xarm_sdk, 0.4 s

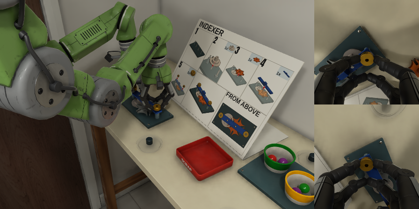R 492 51 59, 3 7 -100, -90 43 0, 19, tips 19 -17 147, 18 18 146, -18 6 142, -18 -6 142. L 498 174 61, 10 -10 -99, 66 75 -1, 19, tips 18 18 147, 18 -18 146, -18 -4 142, -18 7 143. Base. Camera 66 -574 569, 47 68 -56, 82 -57 -1
right.set_servo_cartesian([491.7, 50.9, 59.5, 180.0, 4.3, -115.5])
right.set_gripper_position(130)
right.move_thumb(18.6, -17.3, 146.7)
right.move_index(18.4, 18.0, 146.5)
right.move_middle(-18.4, 5.8, 142.2)
right.move_ring(-18.4, -5.8, 142.2)
left.set_servo_cartesian([497.7, 174.4, 60.9, -179.7, 8.2, 138.8])
left.set_gripper_position(131)
left.move_thumb(18.5, 17.9, 146.7)
left.move_index(18.4, -17.6, 146.3)
left.move_middle(-18.4, -4.1, 142.2)
left.move_ring(-18.4, 7.3, 142.5)
base.move(0.0, 0.0, 0.0)

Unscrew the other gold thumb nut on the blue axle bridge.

right.set_servo_cartesian([475.3, 50.9, 59.8, 180.0, 4.5, -59.4])
right.set_gripper_position(32)
right.move_thumb(18.3, -1.8, 140.6)
right.move_index(18.4, -2.9, 137.5)
right.move_middle(-18.4, -2.2, 138.2)
right.move_ring(-18.4, 2.3, 138.2)
left.set_servo_cartesian([500.5, 190.7, 61.6, -180.0, 7.9, 194.5])
left.set_gripper_position(31)
left.move_thumb(18.8, 1.8, 140.5)
left.move_index(18.4, 4.2, 137.2)
left.move_middle(-18.4, 4.9, 137.2)
left.move_ring(-18.4, -2.1, 137.6)
base.move(-0.2, 0.1, 0.0)
